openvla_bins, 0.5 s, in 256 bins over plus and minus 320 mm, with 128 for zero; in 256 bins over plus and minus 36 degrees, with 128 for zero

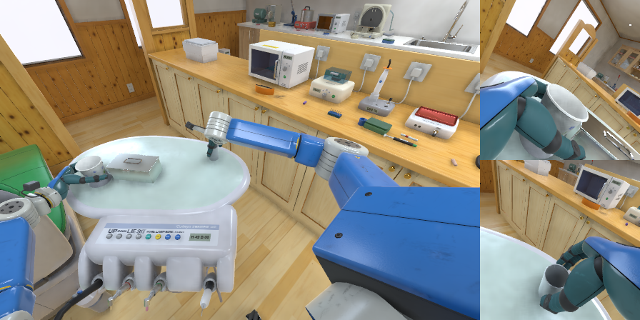R -101 -44 752, -35 60 72, 37 -61 70, 58, tips 15 13 125, 21 85 126, 4 86 125. L -479 31 664, 77 -24 59, 61 52 -59, 83, tips 15 2 124, 21 -95 125, 4 -97 125. Base. Head -30 41. Camera 1329, 0 -75 -66

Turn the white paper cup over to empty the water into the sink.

128 128 128 128 128 128 170 128 128 128 128 128 128 128 128 128 128 128 128 128 129 129 200 128 128 128 128 128 128 128 128 128 128 128 128 128 128
